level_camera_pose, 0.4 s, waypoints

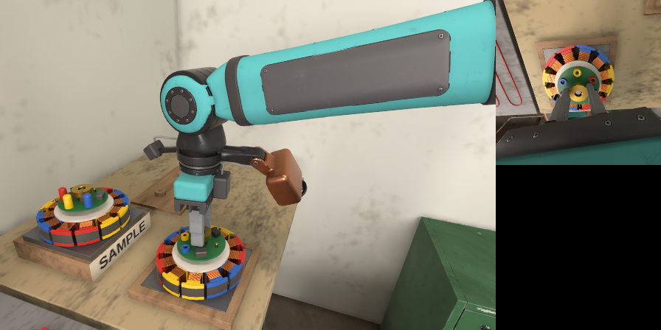R -61 312 400, 0 100 0, 14 0 99, 31. Base. Camera 408, 3 42 91, 100 -6 0
R485578350500600500514500599031 B500500500

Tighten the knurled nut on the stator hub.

R485578350500600500513500599043
